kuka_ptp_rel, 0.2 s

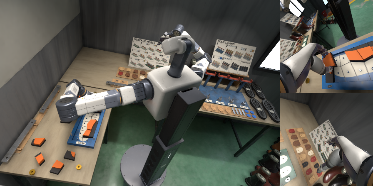R joints 72 62 -43 112 -112 95 -141, 538 -317 377, 0 0 -100, 100 0 0, 96, tips 15 -12 123, 21 106 124, 4 106 125, -13 107 122, -28 104 102. L joints 45 85 -68 105 123 -73 -105, 336 368 99, -2 -6 -100, 36 93 -7, 42, tips 15 -17 125, 23 -76 125, 7 -72 125, -10 -43 56, -22 -41 51. Torso joints 757. Camera -471 631 1066, 57 -46 -68, -50 -85 16

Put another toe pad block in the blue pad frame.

L: PTP_REL {A1 0.64, A2 -2.47, A3 0.36, A4 0.04, A5 -2.56, A6 -4.84, A7 -2.26}
L: GRIP(27.7)
